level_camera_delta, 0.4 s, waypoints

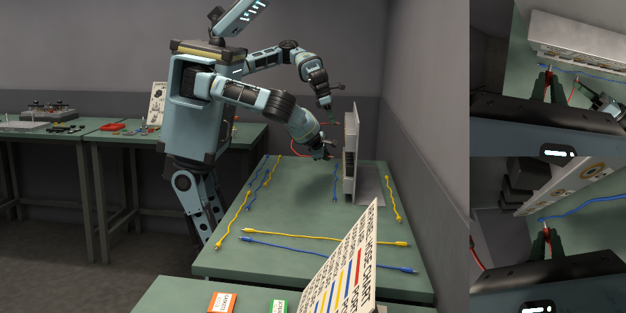R 393 490 1802, 50 62 60, -14 75 -65, 12. L 438 361 1918, 34 94 -7, -23 1 -97, 12. Base. Camera 577, 0 26 97, 100 1 0

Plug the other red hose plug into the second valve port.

R525510545499500500488 L526498492500500500488 B500500500
